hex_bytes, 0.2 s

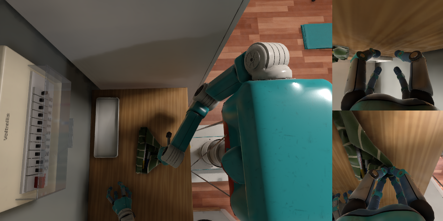R -7 1049 -20, -16 99 0, 66 10 -74, 4, tips 0 -7 125, 6 0 124, 0 10 123, -8 0 128. L -223 1067 -173, -40 64 65, -36 54 -76, 46, tips 0 29 123, 29 0 123, 0 -30 123, -30 0 123. Base. Camera 1111, 0 98 18, 100 0 0

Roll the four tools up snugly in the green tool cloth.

8C68BF8C67E48207FFFFF800800800800800800800800800800800800800800800800800800A38800800800800800800800800800800800800800800800
